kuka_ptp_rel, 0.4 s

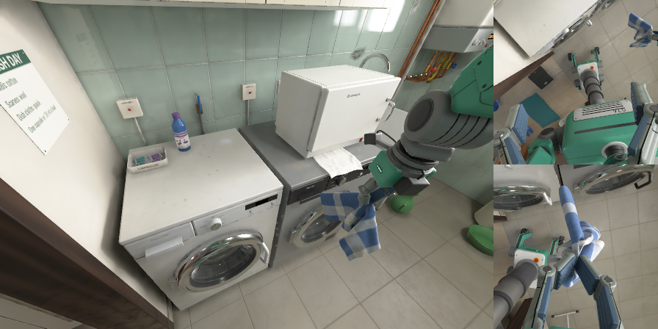R joints 161 -6 -2 132 19 -20 -17, 401 -281 1059, 17 0 -98, 0 -100 0, 3. L joints 160 3 52 61 -18 -108 44, 395 77 1469, 0 0 -100, 0 -100 0, 116. Torso joints 367. Base. Head 0 39. Camera 129 3 1382, 78 0 -63, 0 -100 0

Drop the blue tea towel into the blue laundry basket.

R: PTP_REL {A1 0.09, A2 -0.06, A3 0.06, A4 0.07, A5 0.03, A6 0.01, A7 0.04}
R: GRIP(0.3)
L: PTP_REL {A1 0.09, A2 0.11, A3 0.00, A4 0.16, A5 0.01, A6 0.05, A7 0.02}
SET_base({forward 1.5, left -57.0, turn_left -13.68})
